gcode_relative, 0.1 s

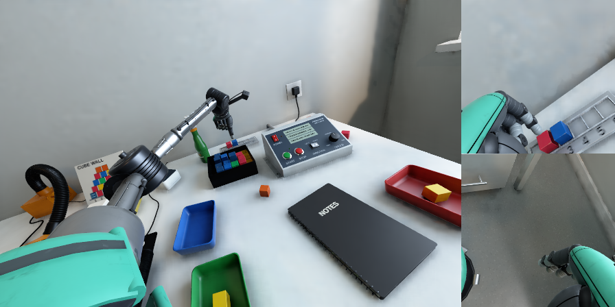R 168 -340 517, -33 0 -94, 94 0 -33, 96, tips 15 -12 123, 21 106 124, 4 106 125, -13 107 122, -28 104 102. L 655 617 839, 5 6 -100, -55 -83 -8, 21, tips 15 -22 124, 15 -72 125, 6 -43 74, -10 -41 66, -21 -39 60. Base. Head 48 15. Camera 232 69 1117, 50 72 -48, 69 -67 -28

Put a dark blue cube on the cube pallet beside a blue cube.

T2 G91 G1 X-9.8 Y-10.0 Z2.2 A-0.1 B-0.4 C-0.3 S20.5
